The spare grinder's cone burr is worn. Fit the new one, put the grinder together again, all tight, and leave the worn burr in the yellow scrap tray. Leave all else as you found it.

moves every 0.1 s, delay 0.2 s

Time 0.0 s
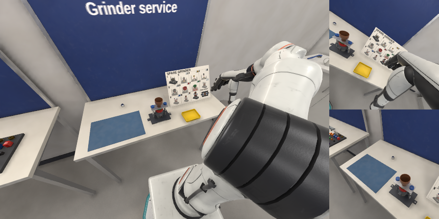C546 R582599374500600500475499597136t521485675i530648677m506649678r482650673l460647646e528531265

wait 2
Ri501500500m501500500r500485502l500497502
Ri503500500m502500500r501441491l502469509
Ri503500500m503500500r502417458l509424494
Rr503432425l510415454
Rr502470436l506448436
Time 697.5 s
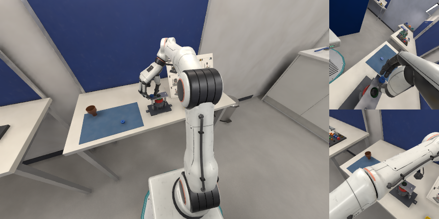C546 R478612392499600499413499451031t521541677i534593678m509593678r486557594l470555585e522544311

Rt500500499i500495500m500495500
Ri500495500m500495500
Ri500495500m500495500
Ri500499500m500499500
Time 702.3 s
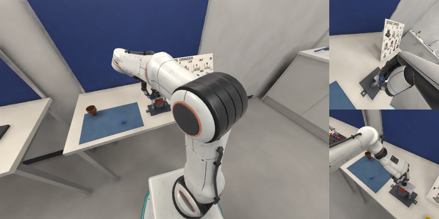C546 R478612392499600502580500560015t522546676i533583678m508582678r485561580l469559572e517534284

R500499500499527500500
R500499499499527500500
R500499499499527500500
R500499500499524500500
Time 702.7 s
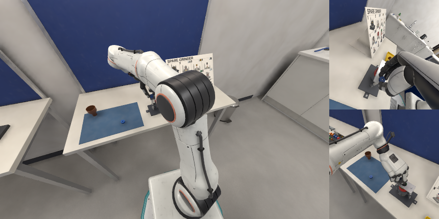C546 R478612393500600501597499524014t520547676i534582678m508582678r485561580l469559572e509539295

R500499500499518500500
R501499499499512500500
R501499499
Rt504522493i497487495m500489495r500501499
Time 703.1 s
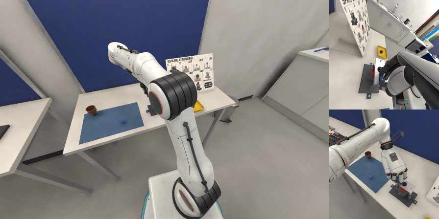C546 R478612392501600501600499493014t520547676i534582678m508582678r485561580l469559572e504544304

Rt504520494i497488496m500490495
hold
hold
Rt503516496i497490497m500492497
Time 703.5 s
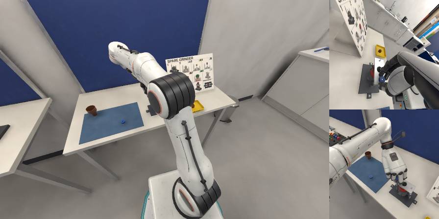C546 R478612392501600500600499490014t520547676i535582678m509582678r485561579l469559572e503545305

Rt501505499i499497499m500497499
Rt500499500i500501500m500501500
hold
Rt500499500i500502500m500501500
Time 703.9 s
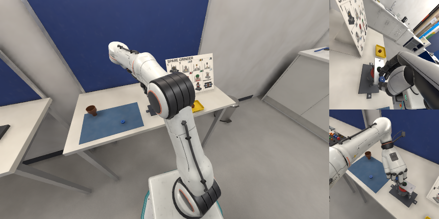C546 R478612392501600500600499490016t521546676i534583678m509583678r485561579l469559572e503545306

Rt500498500i500502500m500502500
Rt500494500i500507500m500507500r500499502l500499502
Rt500491500i500511499m500512499
Rt501495500i499508500r500497508l501497507
Rt501499500m500504500r500498505l501499504
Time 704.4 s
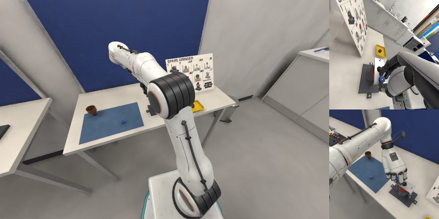C546 R478612392501600500600499490024t520542676i534588678m509587678r486561580l469559573e503545306

Rr501496506l501498507
Rr500497505l501499506
R501499499500499500500
R501499499500494500500r500500503
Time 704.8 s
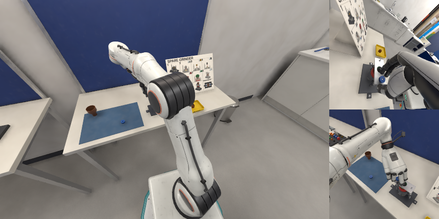C546 R478612392501600500600499490037t521538676i534596678m509596678r486556588l469556580e503545306

R501499499500489501500r500501502l500500501
R501499499500482501500r500501502
R501499499501476500500i500499500r500501502
R501499499501474500500
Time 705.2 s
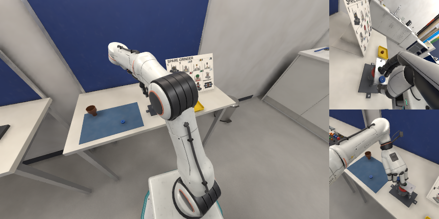C546 R478612392501600500600499502036t521538676i533596678m509596678r486556592l470556584e504543303

R501499499501474500500
R501499499501473501500
R501499499501473501500
R501499499501473500500
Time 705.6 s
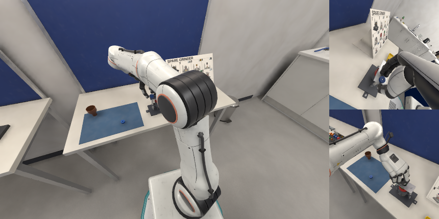C546 R478613393501600500592499540036t521538676i533595678m509596678r486557594l469555584e510538294

R501499499501474500500
R501499499501474501500i501501500
R501499499500474501500
R501499499500474501500
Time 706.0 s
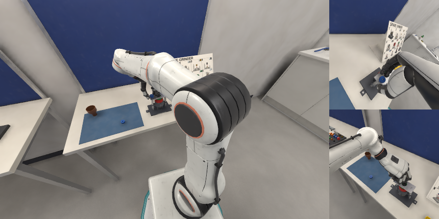C546 R478613393501600500568499573036t521538676i533595678m509595678r486557594l469555584e518534283

R501499499501473501500
R501498499501473501500
R501498499501474501500i499500500
R501499500501475501500
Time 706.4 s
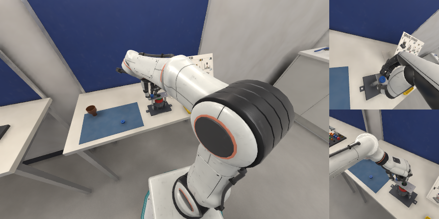C546 R477613392501600500534500594036t521538676i534595678m509595678r486557594l469555584e525532275

R502499500501475501500
R502499500501478501500
R502498500501480502500
R501499499500481501500
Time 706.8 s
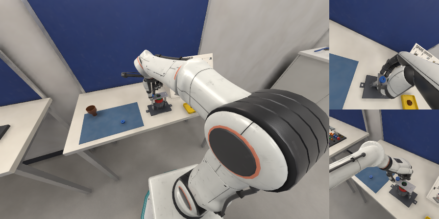C546 R477613392501600500497500600036t521538676i533595678m509595678r486557594l469555584e529532269

R501499499500483501500
R501499500500484501500
R502499500500484501500
R501499500500484501500
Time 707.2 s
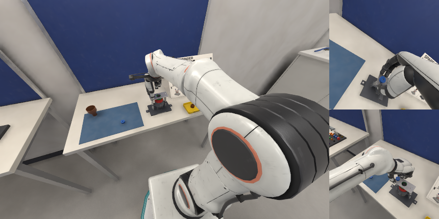C546 R477612392500600500470500595036t521538676i533595678m509595678r486557594l469555584e530532267

R501499500500484501500
R501500500500484501500
R501500499499483501500
R501499499500482501500
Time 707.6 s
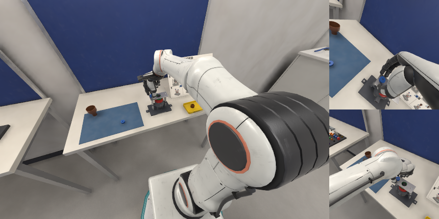C546 R477612392500600501447499585036t521538676i533595678m509595678r486557594l469555584e529532269

R501499500500481501500
R501500500499481500500
R501500500499479500500
R501500500499477501500
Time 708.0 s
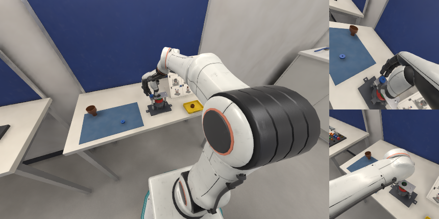C546 R477612392500600501428499570036t521538676i533595678m509595678r486557594l469555584e528532273

R501499500499476501500
R501500500499475500500
R501500500499474500500
R500500500499474500500
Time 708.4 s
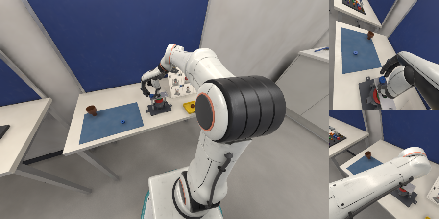C546 R478612392499600501409499541036t521538676i533595678m509595678r486557594l469555584e527533282

R500500500499473500500
R501500499498474500500
R501500499498474500500
R501500499498474500500
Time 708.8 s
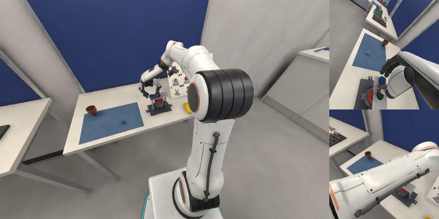C546 R478612392499600501400499497036t521538676i533595678m509595678r486557594l469555584e526536294

R500500499499475499500
R500500499499479499500
R500500499498485499500
R501500499498492499500
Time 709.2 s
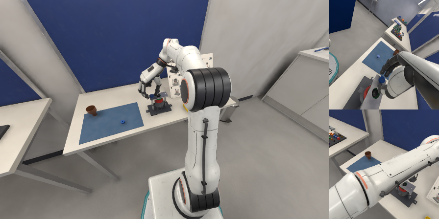C546 R478612392499600501408499460036t521538676i533595678m509595678r486557594l469555584e523541306

hold
hold
hold
hold
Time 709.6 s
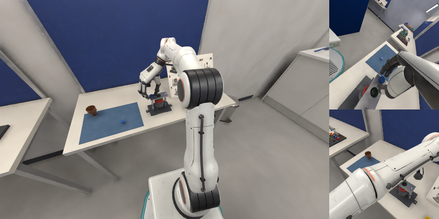C546 R478612392499600500413499451036t521538676i533595678m509595678r486557594l469555584e522544311

hold
Rt500504500i500495500m500495500
hold
Rt500504500i500495500m500495500
Rt500504500i500495500m500495500
Ri500495500m500495500
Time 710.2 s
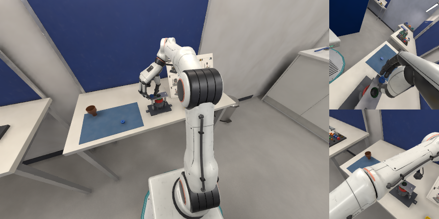C546 R478612392500600499413499451028t521541676i533591678m509591678r486557594l469555584e522544311

Rt500504500i500495500m500495500
Rt500498500i500495500m500495500
Ri500495500m500495500
Rt500501500i500499500m500499500
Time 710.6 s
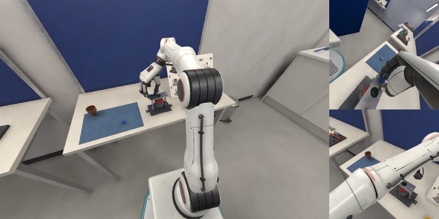C546 R478612392500600499413499451020t522544677i533585678m509585678r486557594l469555584e522544311

Rt501514497i499495498m500496497r500501498l501500499
Rt502526493i498489496m500491495r500500496l501501496
Rt503533489i497484494m499486493r500500496
Rt503531489r500500496l501501496
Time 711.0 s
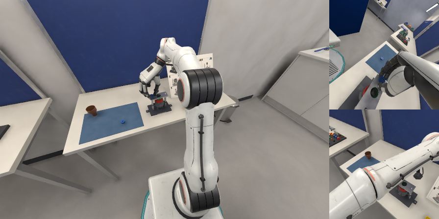C546 R478612392500600499413499451017t522545677i533583678m509583677r486557593l470556584e522544311

Rt503531489i497483494m499485494r500500496l501501497
R501499499500503500500r500500496l500501497
R501499499500508500500r500501496l500501497
R501500499500515500500m499485493r500501496l500501497
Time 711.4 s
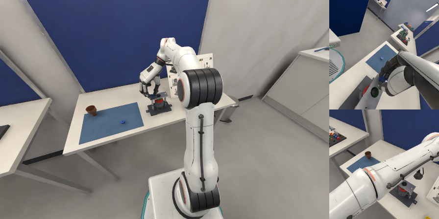C546 R478612392500600499412499452015t521546676i534582678m509582677r486557587l470557578e522544311

R501500499501522500500
R501500499501526500500r499501496l500501497
R501500499501526501500
R501499499501527501500
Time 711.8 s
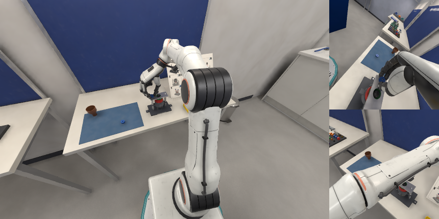C546 R478613392500600499404500471014t521546676i534582678m508582678r486558583l470558575e524541305

R501499499501527500500t505532488r500502499l500500499
R501500499501527500500
R501499499501527500500
R501499498502526500500r499502499
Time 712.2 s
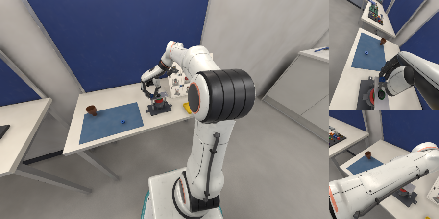C546 R478613392500600498401500515014t521546676i534582678m508582678r486559580l469559573e526536293

R501499498502526500500
R500499498501525500500
R500500498501524500500
R500500498501521500500
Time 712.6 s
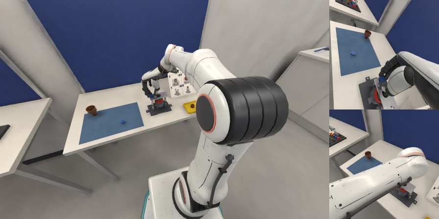C546 R478612392499600499412500548014t521547676i534582678m508582678r485561579l469559572e527533281

R500499498501520499500
R500500498501519499500
R500500498501518499500
R500500499500517499500
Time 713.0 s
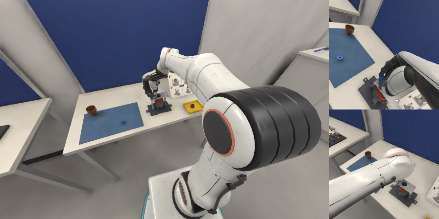C546 R478613392499600500435500576014t521547676i534582678m508582678r485561579l469559572e528532272

R500500499500517500500
R500500499500517500500
R500500499500516499500
R500500499500516499500
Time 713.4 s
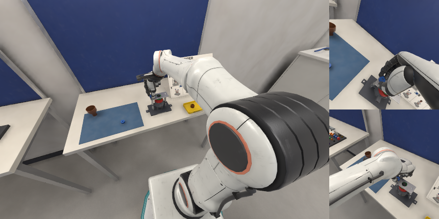C546 R478612392499600500454500589014t520547676i534582678m508582678r485561579l469559572e529532268

R500500499500516499500
R500499499500518499500
R500499499500519499500
R500500499500520499500
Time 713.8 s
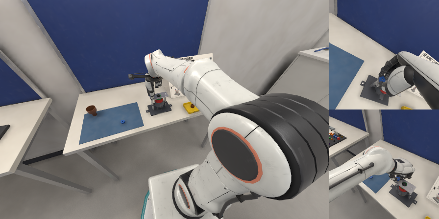C546 R478612392499600500481500598014t520547676i534582678m508582678r485561579l469559572e530532267

R500499499500522500500
R500499499500524500500t506531489i496482493
R500499499500526499500
R500499500499527499500
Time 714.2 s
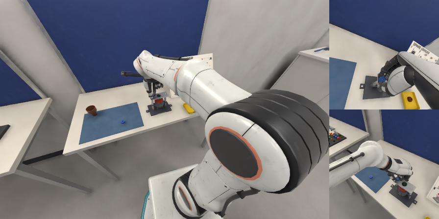C546 R478612392499600501508499600014t520547676i534582678m508582678r485561579l469559572e529532268

R499499499499527499500
R499499499499526499500
R499499500499526499500
R500499500499527499500
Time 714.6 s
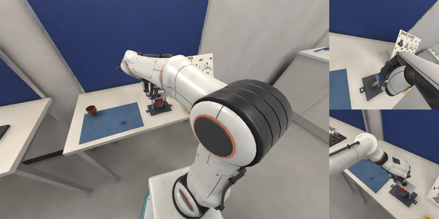C546 R478612392499600501550499586014t521547676i534582678m508582678r485561579l469559572e525532275

R500499499499527499500
R500499499499526500500
R500499499499526500500
R500499500499527500500
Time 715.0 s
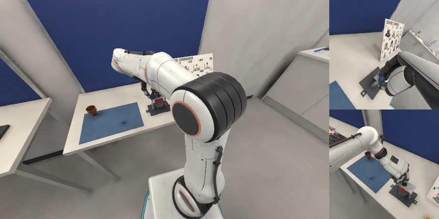C546 R478612392500600501580499560014t521547676i534582678m508581677r485561579l469559572e517534284

R500499500499527500500m500487494
R500499500499527500500
R500499500499527500500
R500499500499524500500
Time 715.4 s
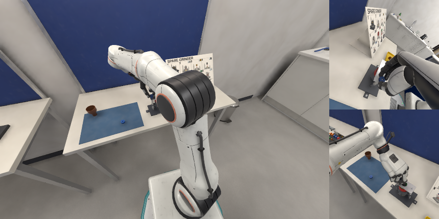C546 R478612392500600501597500524014t521547676i534582678m508581677r485561579l469559572e510538294

R500499500499518500500
R500499500500512500500
R500499500
hold
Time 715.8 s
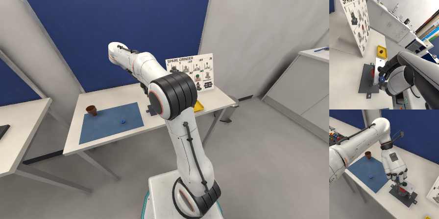C546 R478612392501600501600499493014t521547676i534582678m508582678r485561579l469559572e504544304

hold
Rt503516495i498490496m500493497
Rt500501500i500499500m500499500
Rt500499500i500501500m500501500
Rt500498500i499501500m500501500
Ri499502499m500501499
Rt500498500i500502500m500502500
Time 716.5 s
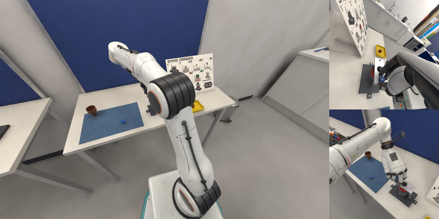C546 R478612393501600501600499490016t521546677i535584679m508583678r485561579l469559572e503545305

Rt500493500i500510500m500510500r500498505l501498503
Rt501493500i499512499m501513499l501496505
Rm501510499r500497509l500499506
Ri500502500m501502500r500499506l501499504
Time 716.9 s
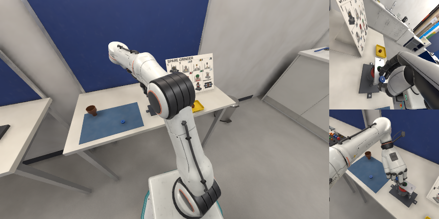C546 R478612393501600501600499490025t521542677i535588679m508588678r485560581l469559573e503545305

R501499499500497500500r500500505
R501499499500492500500i500498500r500500503l501500502
R501499499500485500500r500500503l500500502
R501499499500479500500t500501500r500500503l500500502
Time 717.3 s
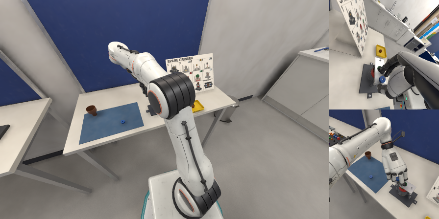C546 R478612393501600501600499492037t521537676i534596678m509596678r486558589l469556579e503545305

R501499499500475501500r500499502l500500502
R501498498500473501500r500499502l501500503
R501499498501473500500
R501499499501473500500
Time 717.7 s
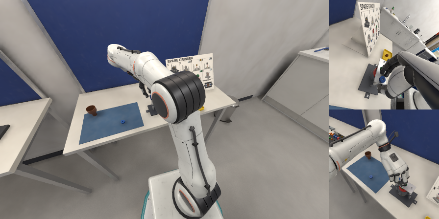C546 R478613393501600500599499516036t522538676i534595678m509595678r486558593l469556582e508540298

R501498499501474501500
R501498499501473501500
R502498499501474501500
R502499499501474500500
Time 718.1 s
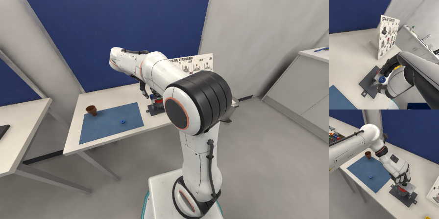C546 R477613393501600500581500558036t522538676i534595678m509595678r486557594l470556584e515535287

R501499499501474500500
R501498499501473501500
R501498499501473501500
R502498499501473501500
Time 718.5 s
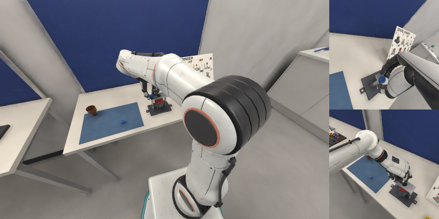C546 R477613392501600500552500585036t522538676i534595678m509595678r486557594l470556584e523533278

R502499499501475501500
R502499499501476501500
R501499499500477501500
R501498500500479501500
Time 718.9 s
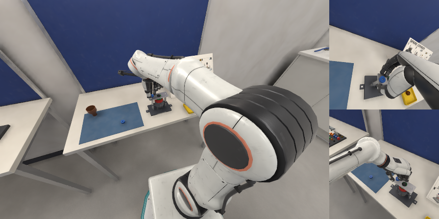C546 R477613392501600500515500599036t522538676i534595678m509595678r486557594l470556584e528532270

R501499500501481501500
R502499500501482501500
R502499500500483501500
R502499500500484501500
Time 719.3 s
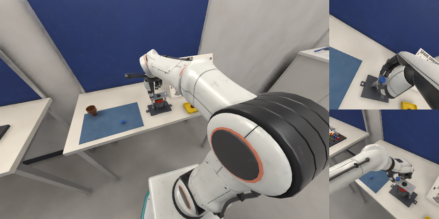C546 R477612392501600500482500598036t522538676i534595678m509595678r486557594l470556584e530532267

R502500500500484501500
R501500500500484501500
R501499500500484501500
R501499500499483501500
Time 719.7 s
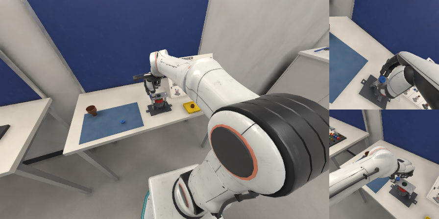C546 R477612392500600501461500592036t522538676i534595678m509595678r486557594l470556584e530532268

R501499500499483501500
R500499500500482501500
R501500499500481501500
R501500500500479501500
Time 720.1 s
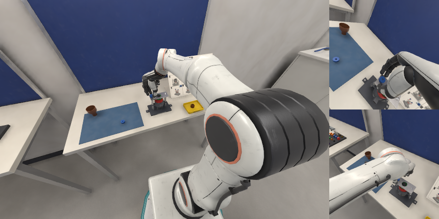C546 R478612392500600500436500577036t522538676i534595678m509595678r486557594l470556584e529532271

R501500500499478500500
R500499500499477500500
R500499499499475500500
R501499499499474501500
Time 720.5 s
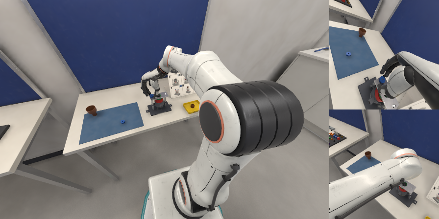C546 R478612392499600501418499557036t522538676i534595678m509595678r486557594l470556584e528533278

R501500500499474500500
R501500500498474500500
R501500500498474500500
R502500500498473500500
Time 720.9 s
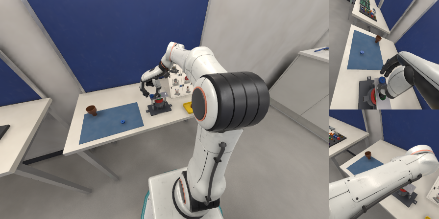C546 R478612392499600501402499518036t522538676i534595678m509595678r486557594l470556584e526535289

R501501499499474499500
R501501499499474499500
R501500499498476499500
R501500499498482499500
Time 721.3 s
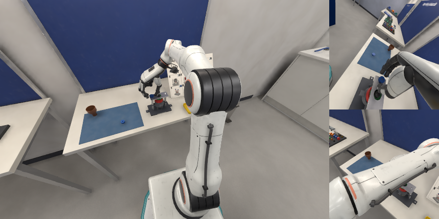C546 R478612392499600501402499478036t522538676i534595678m509595678r486557594l470556584e525539302

R500500499498489499500
hold
hold
hold
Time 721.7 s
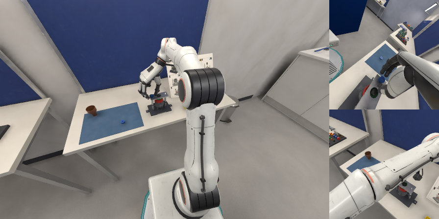C546 R477615393499600501412499452036t522538676i534595678m509595678r486557594l470556584e521546312

R501499499500500500500
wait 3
Rt500502500i500499500m500498500
Rt500504500i500497500m500495500
hold
Rt500504500i500497500m500495500
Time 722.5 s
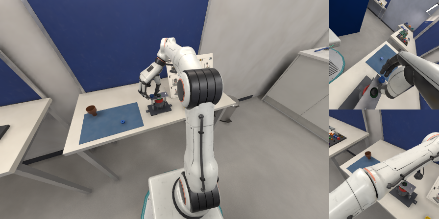C546 R478612392499600499413499451036t522538676i534595678m509595678r486557594l470556584e522544311

Rt500503500i500497500m500495500
Rt500503500i500497500m500495500
Rt499503500i500496500m500495500
Rt499499500i500496500m500495500
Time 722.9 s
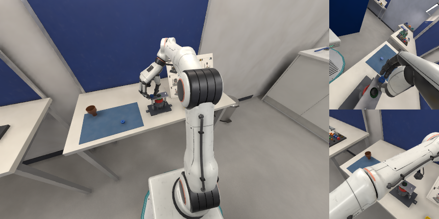C546 R478612392499600499413499451025t522543676i534591678m509588678r486557594l470556584e522544311

Ri500496500m500499500
Ri500496501
R501500499500501500500i500496500
R501500499500504500500i500495500
